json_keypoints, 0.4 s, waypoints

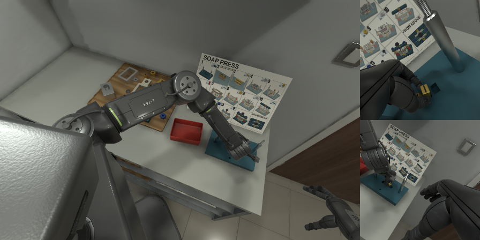R 542 -190 250, -10 27 -96, 72 68 12, 81, tips 13 -10 103, 18 89 104, 3 90 105, -11 90 102, -24 88 86. L 594 95 37, 4 -2 -100, -77 -63 -2, 6, tips 13 -26 104, 13 -51 105, 6 -37 52, -8 -36 47, -18 -35 43. Base. Camera 187 -57 753, 29 47 -83, 88 -47 4
{"right": {"points": [553.8, -221.4, 365.3, 506.1, -224.0, 244.2, 578.5, -155.1, 256.0], "thumb": [12.6, -10.3, 103.3], "index": [17.7, 89.0, 104.3], "middle": [3.3, 89.5, 105.3], "ring": [-10.5, 89.9, 102.2], "little": [-23.6, 87.9, 85.7]}, "left": {"points": [589.0, 97.8, 156.4, 584.2, 86.8, 36.3, 603.9, 103.0, 36.8], "thumb": [12.8, -26.0, 104.0], "index": [13.0, -51.0, 105.2], "middle": [5.8, -37.4, 52.3], "ring": [-8.1, -35.8, 47.2], "little": [-18.3, -35.3, 43.2]}, "base": [0.0, 0.0, 0.000]}

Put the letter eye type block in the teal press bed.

{"right": {"points": [554.0, -220.9, 365.4, 506.2, -223.7, 244.4, 578.6, -154.8, 256.1], "thumb": [12.5, -10.3, 103.3]}, "left": {"points": [565.8, 119.4, 146.9, 582.8, 91.2, 31.1, 597.7, 104.6, 31.8], "thumb": [13.0, -39.8, 100.1], "index": [15.6, -37.0, 100.2], "ring": [-8.2, -35.1, 46.8], "little": [-18.1, -35.3, 43.2]}, "base": [-0.1, 0.1, 0.000]}
